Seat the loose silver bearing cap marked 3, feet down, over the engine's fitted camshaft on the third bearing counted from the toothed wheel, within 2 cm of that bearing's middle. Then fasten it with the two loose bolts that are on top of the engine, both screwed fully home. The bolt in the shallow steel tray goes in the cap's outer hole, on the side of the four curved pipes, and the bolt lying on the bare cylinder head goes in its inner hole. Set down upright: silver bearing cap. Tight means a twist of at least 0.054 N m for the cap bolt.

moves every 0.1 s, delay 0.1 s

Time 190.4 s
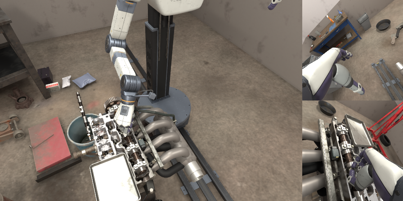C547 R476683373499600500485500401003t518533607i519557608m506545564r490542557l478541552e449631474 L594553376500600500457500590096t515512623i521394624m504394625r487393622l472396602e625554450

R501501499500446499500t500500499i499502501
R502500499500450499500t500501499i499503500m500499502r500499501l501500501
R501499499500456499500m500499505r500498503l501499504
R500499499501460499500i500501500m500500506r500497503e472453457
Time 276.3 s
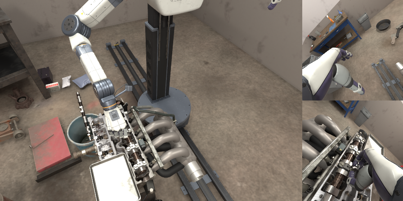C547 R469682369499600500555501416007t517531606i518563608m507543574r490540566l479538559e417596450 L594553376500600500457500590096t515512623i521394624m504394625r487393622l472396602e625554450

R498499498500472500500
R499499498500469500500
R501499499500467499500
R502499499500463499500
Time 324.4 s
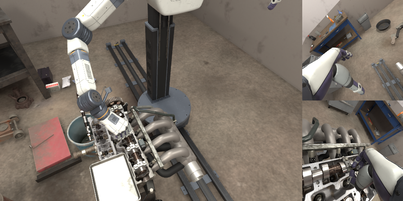C547 R469682368500600500592500461001t518533606i519556608m506543574r490540566l479539559e423601445 L594553376500600500457500590096t515512623i521394624m504394625r487393622l472396602e625554450

R498502502500526501500t500502500i500499499
R498502502500532501500t500505499i500497498m500500499r500500498l500500499e487489512
R499501502500534500500i501497498m500500497r500500497l500500498e492500517
R500501502500533499500i501496498l500500497e500518527
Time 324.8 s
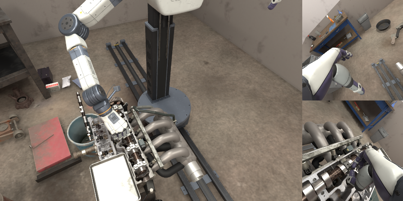C547 R468683368499600501569501428000t517535606i519555608m506543573r490540564l479539558e419598450 L594553376500600500457500590096t515512623i521394624m504394625r487393622l472396602e625554450

R500501502499533500500m500500497r500500497e509531533
R501501502499536500500i501495497m500500497r500500497l500501498
R501501501499542500500t502504498i501494497m500500497l500501498
R500501501499547500500
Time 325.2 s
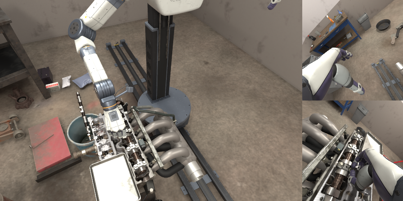C547 R468683369501600501517501401000t517535606i519555608m506543568r490540561l478540555e426614464 L594553376500600500457500590096t515512623i521394624m504394625r487393622l472396602e625554450

R500501502499551501500t502505498i501493497m500500497r500501498l500501498
R501501502500549501500
R501501501500532501500t501507497i501492495m500500497r500501497l500501498
R501501500499513501500
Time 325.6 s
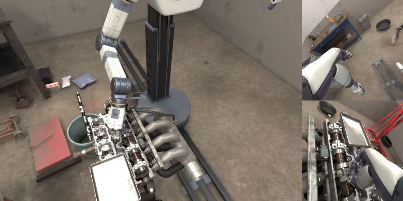C547 R468683369501600501464501407000t517535606i519555608m506544565r490541559l478541553e449631471 L594553376500600500457500590096t515512623i521394624m504394625r487393622l472396602e625554450

R501501500
Rt502506497m500501498r500501498l500500498
Rt501504498i501494497m500501499r500501499l500500499
Rt500501499i500498499m500500501r500500501l500500501
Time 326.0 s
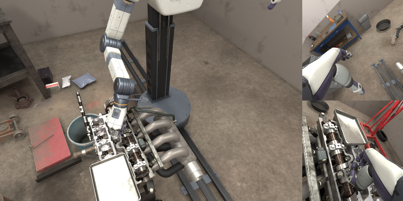C547 R468683369500600500462500407000t517535605i519555608m506544563r490542557l478542551e450631471 L594553376500600500457500590096t515512623i521394624m504394625r487393622l472396602e625554450

R501501500500494500500t500499500i500501500m500499501r500499501l500500501
R501501499500475500500t500496501i500503500
R500501499499458500500t500496501
R499500499499451500500t500497501
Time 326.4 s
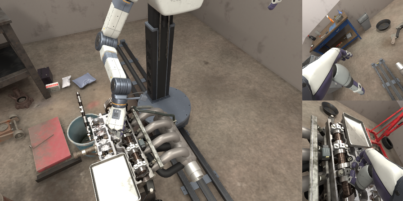C547 R468683369500600501493501400002t517534605i519558608m506543564r490541558l478542552e438625469 L594553376500600500457500590096t515512623i521394624m504394625r487393622l472396602e625554450

R500500499500453499500
R500500498500458499500t500498501
R500499498499464499500t500501501i499502500m500500504r500500502l500500501
R499498499499468499500i499503500
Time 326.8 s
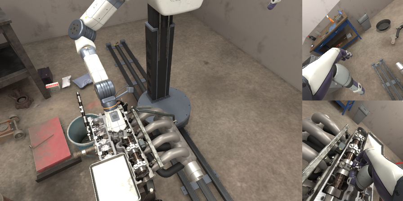C547 R468683369499600501552501414004t517532606i518559608m506543565r490541558l478542552e420604456 L594553376500600500457500590096t515512623i521394624m504394625r487393622l472396602e625554450

R499498499500468499500t500502500l500500501
R499499498500466499500r500500502l501500501
R501499498499465499500m500500502r500499503l500500502
R502499499499469499500m500500503r500500502
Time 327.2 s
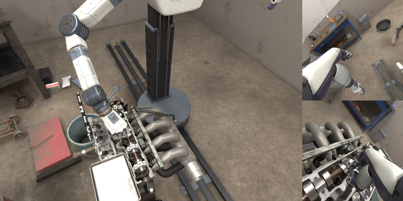C547 R468683368499600500585501447004t517534606i518562608m506543568r490541561l478541554e421600447 L594553376500600500457500590096t515512623i521394624m504394625r487393622l472396602e625554450

R502499500500481499500i500499500m500500502r500500502
R501500501500493500500l501498502
Ri500499499
Ri500499499l501499501
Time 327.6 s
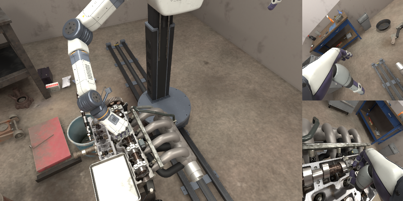C547 R468683368500600500593500462004t517534606i518561608m506543570r490541563l478540557e423601445 L594553376500600500457500590096t515512623i521394624m504394625r487393622l472396602e625554450

Rt501504500m500500504r500500503l501499503
hold
Rt500501500
R501500501500501500500t501500499i501497498m500501500
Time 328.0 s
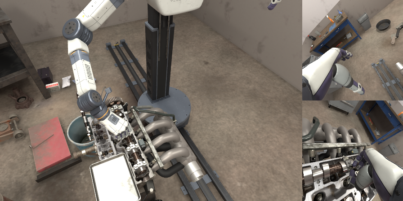C547 R468683368500600500593500462002t517535606i518562608m506543574r490541566l479539559e423601445 L594553376500600500457500590096t515512623i521394624m504394625r487393622l472396602e625554450

R501500501500505500500t501502498i501495498m500500498r500500498l500501498
R500501501500518500500m500500497r500500497l500500498
R499501502500529501500m500500497l500500497
R500500502500534501500t501503499m500500497r500500497l500500498e488493515
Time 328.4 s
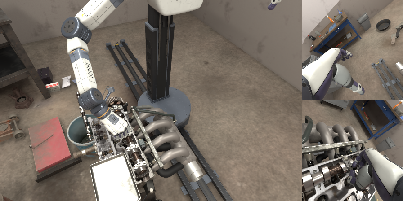C547 R468683368500600501582501443000t517536605i519557606m506543571r491541563l479539557e420599448 L594553376500600500457500590096t515512623i521394624m504394625r487393622l472396602e625554450

R502500501500534500500i500499500l500501498e497510524
R502500501499534499500i500498500m500500498r499501498e506527532
R501500500499536499500
R501500500499540500500t501503500
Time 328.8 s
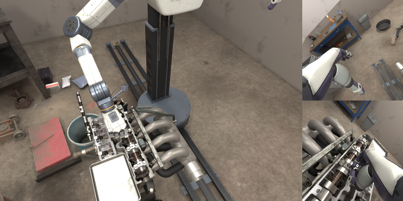C547 R468683369501600501546501411000t517536605i519557607m507543568r490541561l479540555e422607459 L594553376500600500457500590096t515512623i521394624m504394625r487393622l472396602e625554450

R500500500499545501500
R500500500499549501500
R500500500499553501500
R500500500499541501500
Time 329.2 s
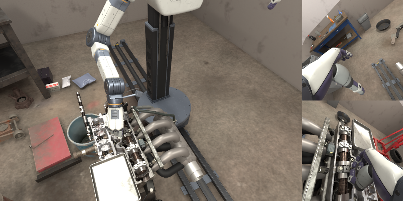C547 R468683369501600501480501402000t517536605i518557607m507543568r490541561l478540555e443628471 L594553376500600500457500590096t515512623i521394624m504394625r487393622l472396602e625554450

R501500499499521501500i501498498l500500499
Rt501504499i501495498m500501499r500500499
Rm500501498r500501498
Rl500500499
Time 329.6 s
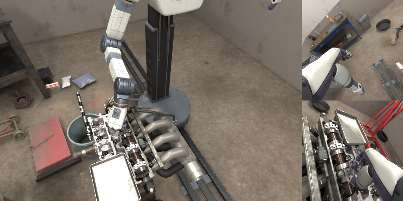C547 R468683369500600500463500407000t517536606i519557608m507544567r490541560l478540554e450632471 L594553376500600500457500590096t515512623i521394624m504394625r487393622l472396602e625554450

R500501499t500502499i500498499m500499500r500500499
Rt500500499i500501500m500499501r500499501l500500501
R500501499500486500500t500498500i500502500l500500501
R500501498500465500500m500500501
R498500498499453500500
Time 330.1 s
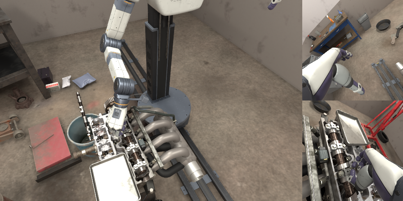C547 R468683369500600501476501403000t517536605i519558608m507543567r490541560l478540555e442627470 L594553376500600500457500590096t515512623i521394624m504394625r487393622l472396602e625554450

R499500498499452499500
R500500498500455499500
R500500499500459499500
R500499498499464499500
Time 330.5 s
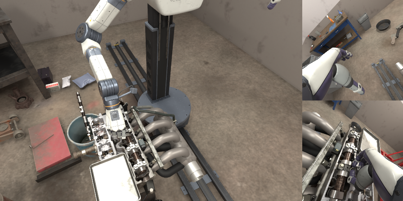C547 R468683369499600501541501409002t517534605i519559608m507543568r490541560l478540555e422606458 L594553376500600500457500590096t515512623i521394624m504394625r487393622l472396602e625554450

R499499498499466499500e491473472
R499499498500466499500
R501499499500465499500
R501499499499466499500i500500499
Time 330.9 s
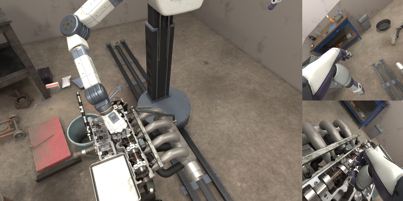C547 R468683368499600501579501439002t517534606i518560608m507543568r490541560l478540555e421601448 L594553376500600500457500590096t515512623i521394624m504394625r487393622l472396602e625554450

R501500500499477499500
hold
R501500502t500501500
Ri501499500
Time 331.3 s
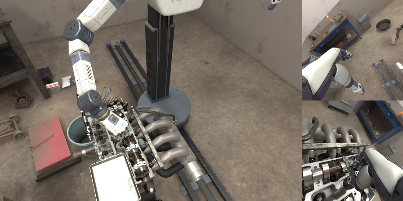C547 R468683368501600500593499462003t517534606i518560607m507543568r490541560l478540555e424603446 L594553376500600500457500590096t515512623i521394624m504394625r487393622l472396602e625554450

Rt500503501i500497501m500500506r500499506l501499505
Rt500504501i500496501
Rt500499500i500495500
Rt501499499i501494499
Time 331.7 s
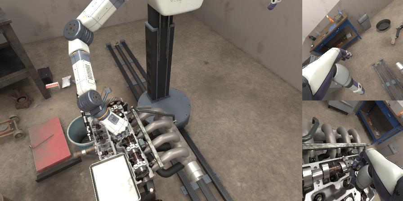C547 R468682368501600500593499462001t517535607i518559609m507543573r490540565l478539559e423602446 L594553376500600500457500590096t515512623i521394624m504394625r487393622l472396602e625554450

R500502502500502501500t501499499i501493499
R499502502501513501500
R498502502501526501500t500501500i500499499
R498502502500534501500t501504499i501498498m500500499r500500499l500500499e487492515
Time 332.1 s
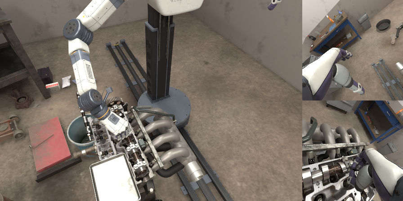C547 R469682368500600501587500451000t517534606i519554608m507543574r490540566l478539560e421601448 L594553376500600500457500590096t515512623i521394624m504394625r487393622l472396602e625554450

R500502502499536500500t501504498m500500497r500500497l501500498e494506523
R500501502499536500500i501496498l501500497e505524532
R500501502499537500500m500500497r500500497
R500501501499541500500m500500497r500501498l500501498e530547539
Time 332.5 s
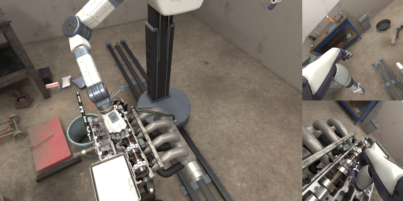C547 R468683369500600501553501415000t517535606i519555608m507543571r490540563l479539557e422608459 L594553376500600500457500590096t515512623i521394624m504394625r487393622l472396602e625554450

R500501501499545500500t501504499i501495497r500501498l500501498
R500501501499549500500i501494497m500500497r500501498l500501498
R501501501499553501500
R501501501499543501500t501506498i500493496m500500497r500501497l500501498
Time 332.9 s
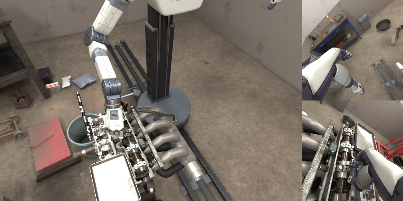C547 R467683369501600501492501400000t517535606i519555608m507544568r490541561l479540555e444629471 L594553376500600500457500590096t515512623i521394624m504394625r487393622l472396602e625554450

R501501501499523501500
R501501500500507501500t502506497i502492495m500501498r500501497l500501498
hold
Rm500501498r500501498l500500498
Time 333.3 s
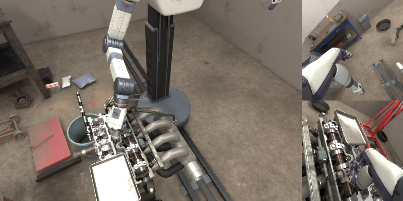C547 R467683369500600501463501407000t517535605i519556608m507544565r490542558l478541553e453633472 L594553376500600500457500590096t515512623i521394624m504394625r487393622l472396602e625554450

Rt500503499i500496498m500500499r500500499l500500499
Rt499500500i499500500m500499501r500500501l500500501
R501501499499488500500t499497500i499502500
R501501499499467500500i499503500
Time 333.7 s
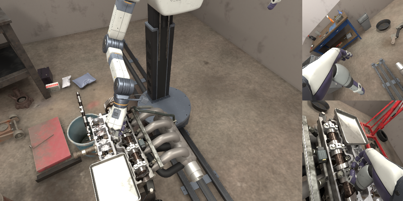C547 R468683369500600501464501407000t516536605i519556608m507544565r490542557l478542552e451632472 L594553376500600500457500590096t515512623i521394624m504394625r487393622l472396602e625554450

R499500498499453500500
R499500498499450499500t500497501
R500500499499453499500t500497502
R500499499499459499500
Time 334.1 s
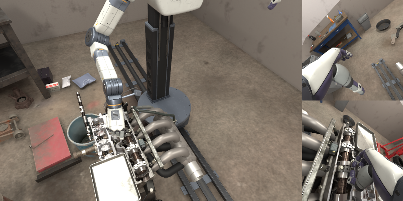C547 R468683369499600501527501404003t517533605i518559608m507544565r490542558l478542553e427614463 L594553376500600500457500590096t515512623i521394624m504394625r487393622l472396602e625554450

R500498498499463499500t500501501i499502500m500500502r500499502l500500501
R499498498500465499500e489471469
R499499498500464499500
R500499499499463499500m500500503r500500502l501498502
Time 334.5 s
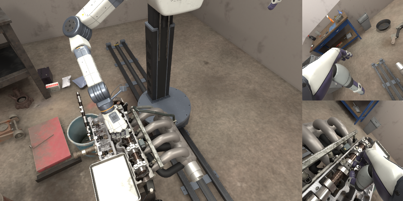C547 R468683369499600501572501431004t517533606i518561608m507544567r490541560l478542554e421602451 L594553376500600500457500590096t515512623i521394624m504394625r487393622l472396602e625554450

R501498499499466499500
R502499500499480499500i500499500
R502499500500493499500l500500501
hold
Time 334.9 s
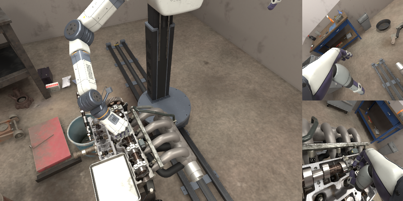C547 R468683368500600500592500462004t517533606i518561608m507543570r490541561l479540556e424604446 L594553376500600500457500590096t515512623i521394624m504394625r487393622l472396602e625554450

hold
Rt501504500i501494499m499500505r500499505l501499504
R500501502
R500501502500501501500i501499499
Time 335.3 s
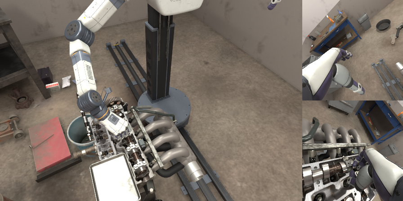C547 R469683368501600500593499462002t517534606i518560609m506543572r490540564l479539558e424604446 L594553376500600500457500590096t515512623i521394624m504394625r487393622l472396602e625554450

R500501502500503501500t501501499i501498498m500500501r499500500l500501500
R500502502500515501500t501503497i501495497m500500498r500500497l500500498
R499502502500529501500t501502498i501495498m500500497r500500497l500500497
R500501502500537500500t501503499m500500497r500500497l500500497e488496519
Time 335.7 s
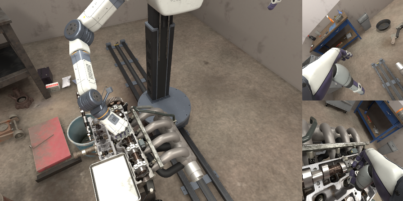C547 R468683368500600501586501449000t517535605i519556607m506543573r490540565l479539559e421602449 L594553376500600500457500590096t515512623i521394624m504394625r487393622l472396602e625554450

R501500502499537500500m500500497r500500497e499514528
R501501502499538500500i500498499m500500497r500501498l500501498e511531536
R501501501499539500500t501503499r500501498
R500501500499543500500i500497499e537548538
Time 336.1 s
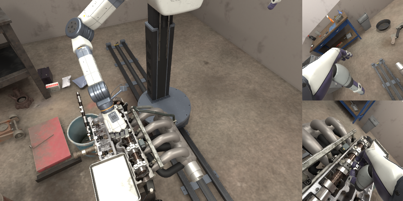C547 R468683369500600501548501413000t517536605i519557607m506543569r490541561l478540556e425611462 L594553376500600500457500590096t515512623i521394624m504394625r487393622l472396602e625554450

R500500500499547500500
R500500500499550501500
R500500501499551501500t501503499i501496498m500501499l500500499
R500500500499536501500t501505499i501495498m500501498r500501499
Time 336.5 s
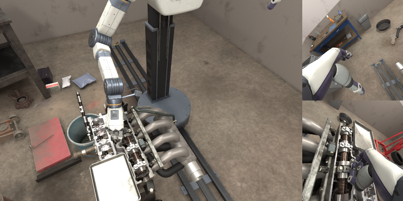C547 R468683369501600501484501401000t517536605i519557607m506543569r490541561l478540555e449631472 L594553376500600500457500590096t515512623i521394624m504394625r487393622l472396602e625554450

hold
R500500499499504501500t501506498i501493496m500500498r500501498l500501498
hold
Rt501507497i501492495m500500497r500501497
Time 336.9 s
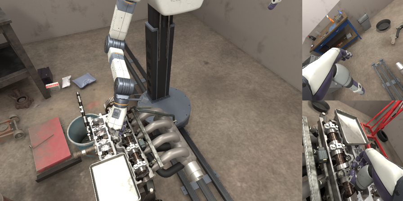C547 R468683369500600500462501407000t517536605i519557608m506544566r490542559l478541553e455634472 L594553376500600500457500590096t515512623i521394624m504394625r487393622l472396602e625554450

Rt501505498i501493496m500500498l500500499
Rt501502500i501497499m500501500r499500500
R500501499499497500500t500499500i500501500m500500502r500499502l500500501
R500501499499480500500t500497500i500503500
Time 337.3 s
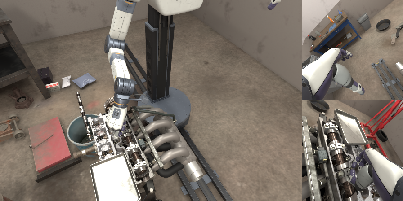C547 R468683369500600501463501407000t517536605i519557608m506545565r490542557l478541552e454633472 L594553376500600500457500590096t515512623i521394624m504394625r487393622l472396602e625554450

R500501498500460500500
R499500498499450500500
R499500498499450499500
R499500499499455499500t500499501
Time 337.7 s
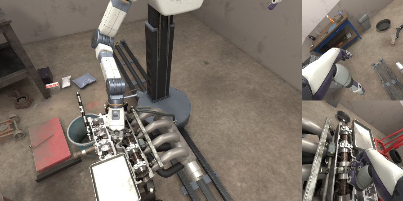C547 R468683369500600501516501401003t517534605i518560608m506544566r490542559l478541553e431618466 L594553376500600500457500590096t515512623i521394624m504394625r487393622l472396602e625554450

R499500499499460499500
R500499498499463499500t500501501i500501500m500500502r500500502l500499501e480463466
R499498498500463500500m500500503l501499502
R499498498500462500500t500501500l500500501
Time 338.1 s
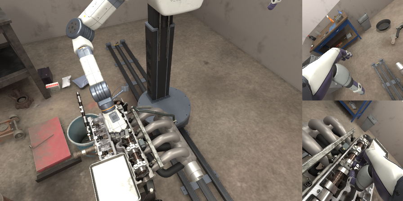C547 R468683369499600501568501426004t517533606i518560608m506544567r490542560l478541554e421603453 L594553376500600500457500590096t515512623i521394624m504394625r487393622l472396602e625554450

R501498499499462499500l500500501
R502499500499474498500
R502500501500488499500
hold
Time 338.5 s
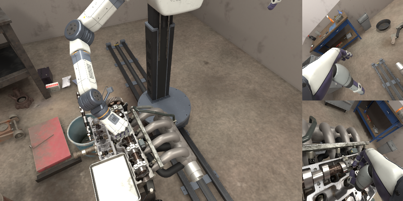C547 R468683368500600500592500461004t517534606i518561608m506544569r490542561l478540555e424604447 L594553376500600500457500590096t515512623i521394624m504394625r487393622l472396602e625554450

Rl501500500
Rt501502501m500499505r500498505l501499504
Rt501504501
hold
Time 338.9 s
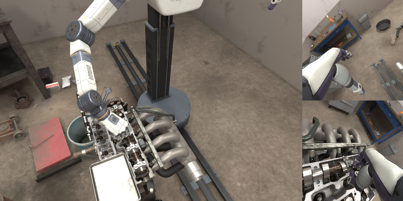C547 R468683368500600500593500462003t517535606i518561608m506543571r490540564l479539557e425604447 L594553376500600500457500590096t515512623i521394624m504394625r487393622l472396602e625554450

R501501502500501500500t500500499i500497499
R501501502500502500500t501502497i501495497m500500498r500501498l500500499
R500501502500514501500t501502498m500500497r500500497l500500498
R499501502500530501500i501496498m500500497r500500497l501500497e488496518
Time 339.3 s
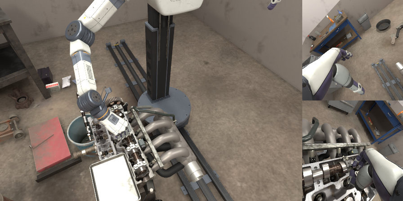C547 R468683368500600500591500460002t517535606i518560608m506543572r490540565l479539558e424604448 L594553376500600500457500590096t515512623i521394624m504394625r487393622l472396602e625554450

R500501502500539500500m500500497r500500497e493508529
R502500502499541500500i500499500m500501498l500501498e505523535
R501500500499541500500r500501498e515532537
R500500499499543500500t501502500i500498500
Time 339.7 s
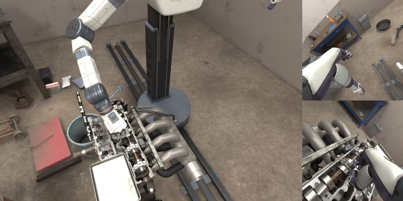C547 R468683369500600501558501419000t517536605i519558607m506544569r490540561l479540555e425611460 L594553376500600500457500590096t515512623i521394624m504394625r487393622l472396602e625554450

R500500499499546501500
R500500500499548501500
R500500500499552501500
R500500500499548501500
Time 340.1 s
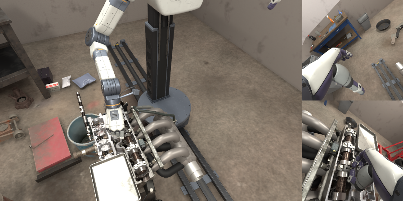C547 R468683369501600501497501400000t517536605i519557607m506544569r490541561l478540555e445629472 L594553376500600500457500590096t515512623i521394624m504394625r487393622l472396602e625554450

R501500500499529501500t502503499i501497498m500500499
R501500499499511501500t503504499
Ri500496498m500500498r499501499l500500499
Rt504505498r499501498l500500498
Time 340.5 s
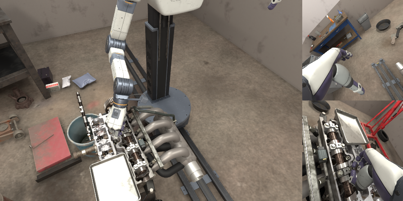C547 R467683370501600501463501407000t515536605i519557607m506544568r490541561l478540555e456634473 L594553376500600500457500590096t515512623i521394624m504394625r487393622l472396602e625554450

Rt503503499i501497499r500500499l500500499
R502500499499500501500t501501500i501499500m500500501r501499501l500500501
R502500498499493501500t500498500i500502500
R502500498499474500500r500500501
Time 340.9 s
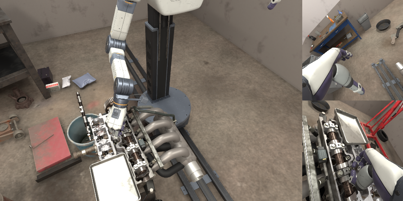C547 R468683370500600501464501407000t514536606i519557607m506544567r490541560l478540554e455634473 L594553376500600500457500590096t515512623i521394624m504394625r487393622l472396602e625554450

R500500498499457500500
R500500498499450500500
R500499498499451499500
R500499498500455499500e452449465
